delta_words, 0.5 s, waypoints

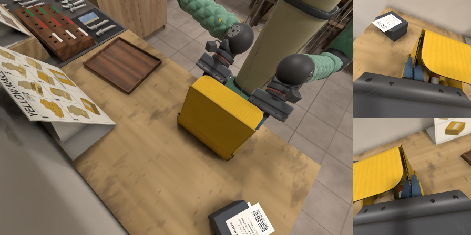R 87 462 334, -57 61 -55, -68 3 74, 2. L 243 461 196, -47 61 -63, -81 -2 58, 2. Base. Camera 612, 4 89 46, 100 -5 0

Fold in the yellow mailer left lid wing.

R right 16 down 37 away 20 tipnear 16 ccw 1 tipleft 14 open 1 L right 16 down 38 away 21 tipnear 16 cw 1 tipleft 14 open 1 B500500500
